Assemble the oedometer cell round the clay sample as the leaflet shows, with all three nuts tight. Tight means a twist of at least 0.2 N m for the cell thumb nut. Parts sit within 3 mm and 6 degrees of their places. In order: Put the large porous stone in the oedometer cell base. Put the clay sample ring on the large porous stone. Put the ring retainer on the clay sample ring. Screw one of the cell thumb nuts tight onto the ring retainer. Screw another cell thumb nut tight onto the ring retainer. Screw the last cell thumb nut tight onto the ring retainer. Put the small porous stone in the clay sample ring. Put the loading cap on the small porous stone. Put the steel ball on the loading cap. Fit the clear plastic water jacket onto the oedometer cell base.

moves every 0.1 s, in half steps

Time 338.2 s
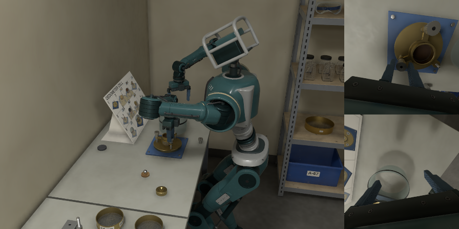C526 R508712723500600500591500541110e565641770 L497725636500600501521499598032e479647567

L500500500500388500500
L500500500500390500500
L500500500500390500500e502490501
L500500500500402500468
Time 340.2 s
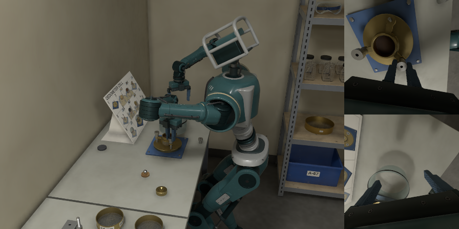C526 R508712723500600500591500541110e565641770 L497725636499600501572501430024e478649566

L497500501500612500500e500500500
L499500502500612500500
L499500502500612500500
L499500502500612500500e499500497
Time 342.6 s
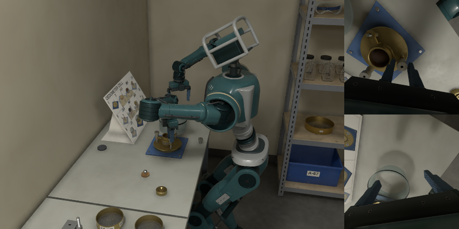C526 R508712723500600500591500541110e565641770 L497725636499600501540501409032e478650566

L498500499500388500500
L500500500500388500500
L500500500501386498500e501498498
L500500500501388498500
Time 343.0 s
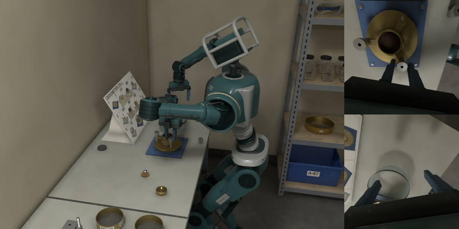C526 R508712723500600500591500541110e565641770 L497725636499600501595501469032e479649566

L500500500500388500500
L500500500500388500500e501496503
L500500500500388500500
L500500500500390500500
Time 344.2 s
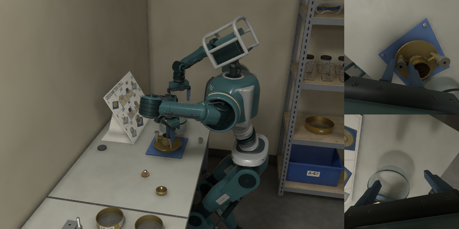C526 R508712723500600500591500541110e565641770 L497725636499600501443499582032e479646567

L500500500500482500500
L500500500500564500500
L499500502500606500500e499502502
L499500502500614500500
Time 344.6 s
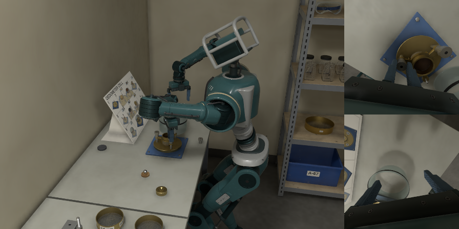C526 R508712723500600500591500541110e565641770 L497725636499600500484499599024e479647567

L499500502502614501500e501500498
L499500502502612501500
L499500502500612500500
L499500502500612500500e499504502
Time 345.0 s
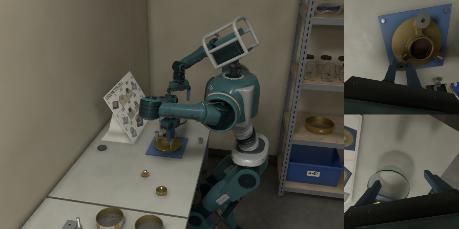C526 R508712723500600500591500541110e565641770 L497725636499600501562500578024e479648567

L499500502500612500500
L499500502500612500500e499500502
L499500502500612500500
L499500502500612500500
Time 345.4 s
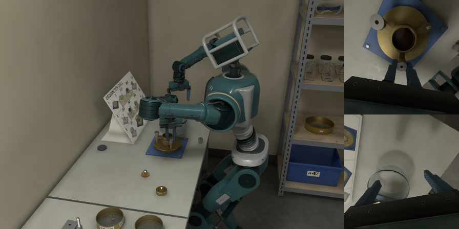C526 R508712723500600500591500541110e565641770 L497725636499600500600501506024e478648567

L497500501502614501500e502500496
L497500501502612501500
L497500501500612500500
L497500501500612500500e499502497
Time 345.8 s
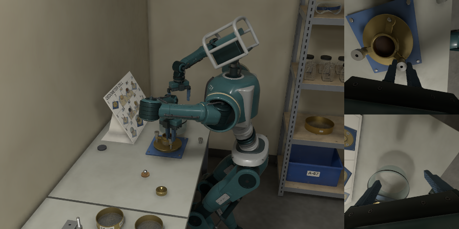C526 R508712723500600500591500541110e565641770 L497725636500600501571501430024e478649566

L497500501500612500500
L497500501500612500500
L497500501502612501500e502496501
L497500501502612501500
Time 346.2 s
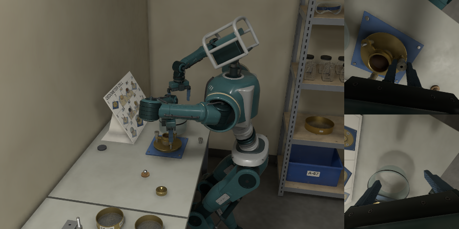C526 R508712723500600500591500541110e565641770 L497725636500600501496501400024e478649566

L497500501501612503500
L497500501501612503500
L497500501500612500500e499504502
L497500501500612500500
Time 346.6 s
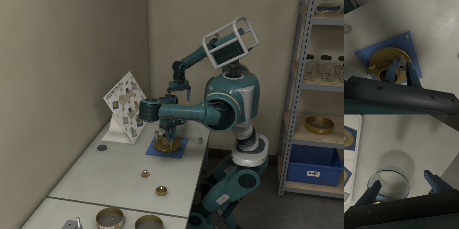C526 R508712723500600500591500541110e565641770 L497726636500600500423500436024e478650566

L497500501502612501500e502496501
L499500502502604501500
L499500502500566500500
L499500502500524500500
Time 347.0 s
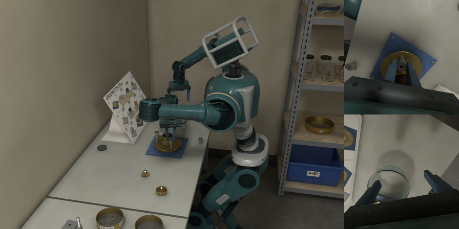C526 R508712723500600500591500541110e565641770 L497726636499600500400499491024e478650566

hold
hold
L499500502502454501510
L499500502502408501508
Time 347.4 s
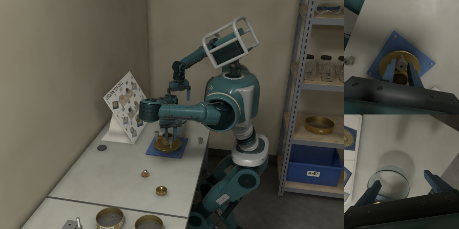C526 R508712723500600500591500541110e565641770 L497725636499600501405500469034e478650566

L500500500500390500500e500496500
L500500500500390500500
L500500500500390500500
L500500500500390500500e500496500
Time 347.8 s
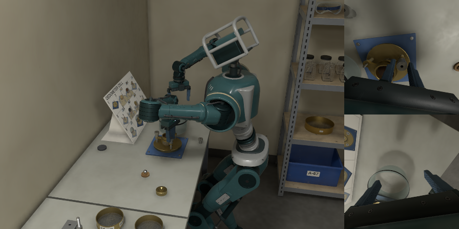C526 R508712723500600500591500541110e565641770 L497726636499600501458501409032e478650566

L500500500500390500500
L500500500500390500500
L500500500501390498500e501498498
L500500500501390498500
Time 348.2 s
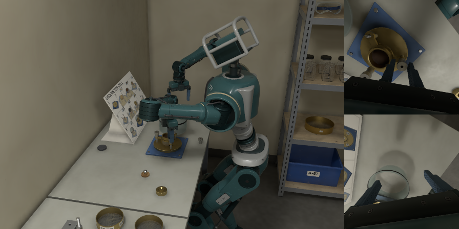C526 R508712723500600500591500541110e565641770 L497725636499600501537502407032e478650566

L500500500500388500500
L500500500498388499500e500494504
L500500500498390499500
L500500500500390500500
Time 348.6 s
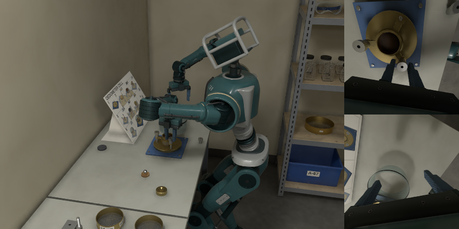C526 R508712723500600500591500541110e565641770 L497725636499600501594501465032e478649567

L500500500500390500500e500496500
L501500498500390500500
L500500500500392500500
L500500500500390500500e500496500
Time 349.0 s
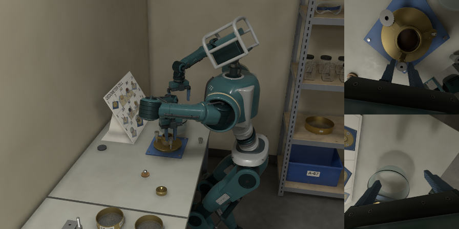C526 R508712723500600500591500541110e565641770 L497725636499600501590501544032e478649567

L500500500500390500500
L500500500500388500500
L500500500500390500500e501496503
L500500500500390500500
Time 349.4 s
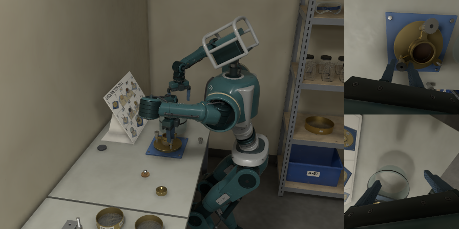C526 R508712723500600500591500541110e565641770 L497726636499600500529500596032e479648567

L500500500502390501500
L500500500502390501500e502496501
L500500500500390500500
L500500500500404500468
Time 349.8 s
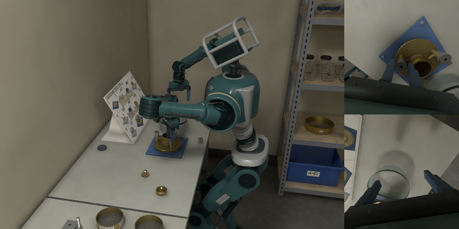C526 R508712723500600500591500541110e565641770 L497725636499600501450499587031e479647567

L500500500500480500500
L500500500500560500500e500498500
L499500502500600500500
L499500502500608500500
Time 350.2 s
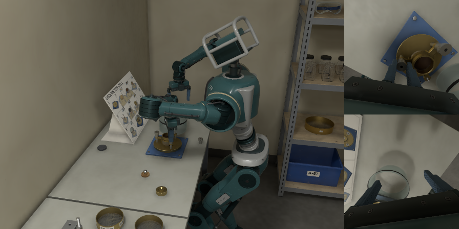C526 R508712723500600500591500541110e565641770 L497726636499600501489499599024e479647567

L499500502500608500500e499504497
L499500502500608500500
L499500502500606500500e500500500
L499500502500606500500
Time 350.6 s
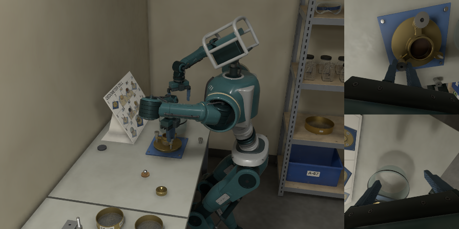C526 R508712723500600500591500541110e565641770 L497726636499600501564500577024e479648567

L499500502500606500500
L500500500500606500500e500500500
L500500500500606500500
L500500500500606500500
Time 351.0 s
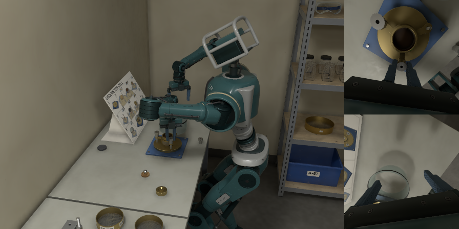C526 R508712723500600500591500541110e565641770 L497726636499600501600501508024e478648566

L497500501500608500500e500500500
L497500501500606500500
L497500501500606500500
L497500501500606500500
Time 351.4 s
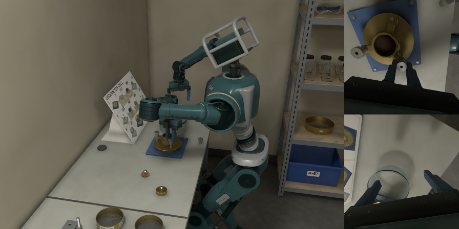C526 R508712723500600500591500541110e565641770 L497726636500600501576501434024e478649566

L497500501500606500500e500498500
L497500501500608500500
L497500501499608502500
L497500501501606503500e500500500
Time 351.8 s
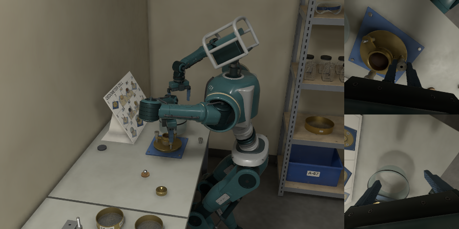C526 R508712723500600500591500541110e565641770 L497726636500600501506501400024e478650566

L497500501502608501500
L497500501500606500500
L497500501500606500500e500500500
L497500501502608501500
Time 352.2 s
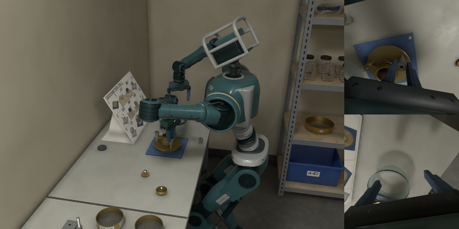C526 R508712723500600500591500541110e565641770 L497726636500600500433500425024e478650566

L497500501502608501500
L499500502500602500500e499498502
L500500500500566500500
hold
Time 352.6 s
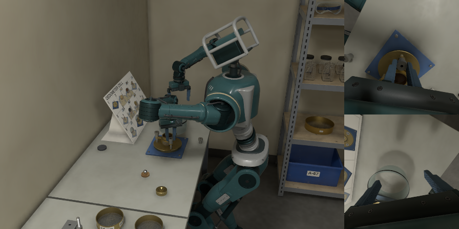C526 R508712723500600500591500541110e565641770 L497726636499600501403500474024e478650566

hold
hold
L499500497500520500500
L499500497500536500500
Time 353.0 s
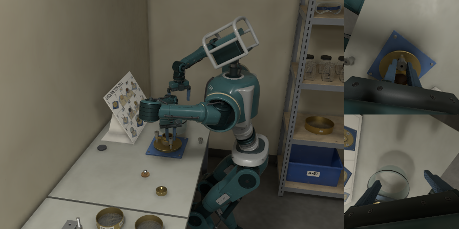C526 R508712723500600500591500541110e565641770 L497726636500600501401500483024e478650566

L498500499499528502500
hold
hold
L498500499500500500513
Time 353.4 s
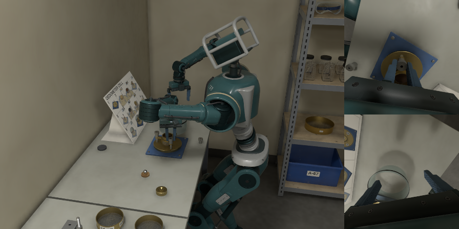C526 R508712723500600500591500541110e565641770 L497726636499600501400499491024e478650566

hold
L500500500
hold
hold
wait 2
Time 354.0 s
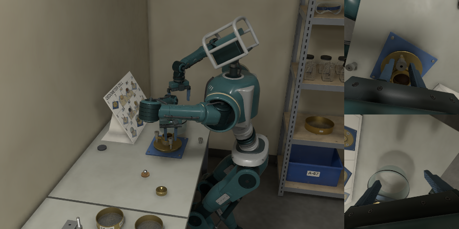C526 R508712723500600500591500541110e565641770 L497726636499600501400499491037e478650566

R510502480500492496460 L500474500500492500500
R519502458498480488460 L493452497500476500534
R532502433497470481460 L463450479500442500500
R538504416496462477460 L430462459500410500500e529484438
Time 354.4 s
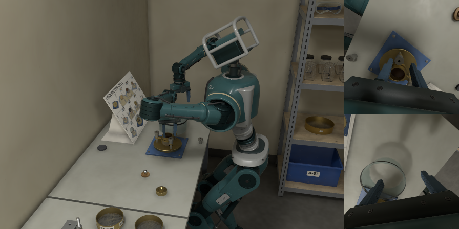C526 R512712715508600499585494553091e559640767 L494718634499600501405499470048e481647562

R543504410495458474460 L413476448500396500500e532492437
R545504406492458473465 L408490445500394500500e528502447
R545504406487458473500 L406496445498394499500e524506458
R544504408485460472500 L406496445498396499500e520506467
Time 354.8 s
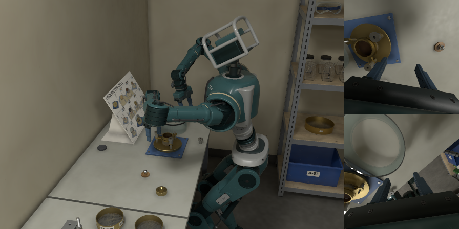C526 R522713695527596500561483577055e542637757 L474714623500600501455501411071e487647549

R544504408485460474500 L406496445500396500500e515510474
R543502405483460474500 L404496444499394502500e513504479
R544502403481462473500 L405498442497394501500e506502491
R544506408478464474500 L406496445497394501500e501502498
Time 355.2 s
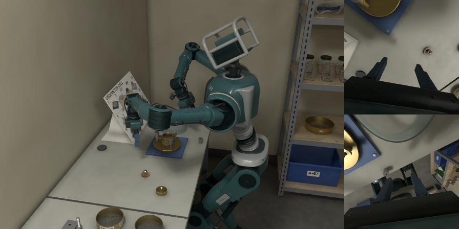C526 R531714674546589500532483593047e526642744 L454714610500600501531501405071e489648545

R541522415474464474500 L406496445499394502500e496500505
R534542427476466475500 L406496445499396502500e490500513
R522558455479474478500 L403496446497394501500e485502522
R509564484484482485500 L406496445498394499500e482502527
